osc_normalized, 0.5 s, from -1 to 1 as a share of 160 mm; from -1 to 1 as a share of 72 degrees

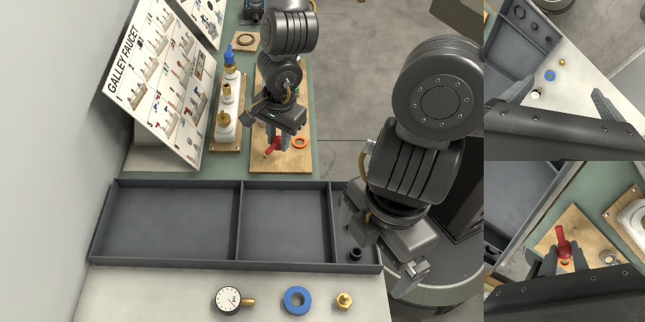R 552 -115 76, 0 0 -100, 45 -89 0, 26. L 602 251 239, 0 0 -100, 0 100 0, 110. Camera 838 406 761, -22 -58 -78, -90 42 -7

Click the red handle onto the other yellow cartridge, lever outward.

[0.201, -0.312, 0.390, 0.002, -0.004, 0.226, 0.99, 0.000, 0.000, 0.000, 0.000, 0.000, 0.000, -1.00]
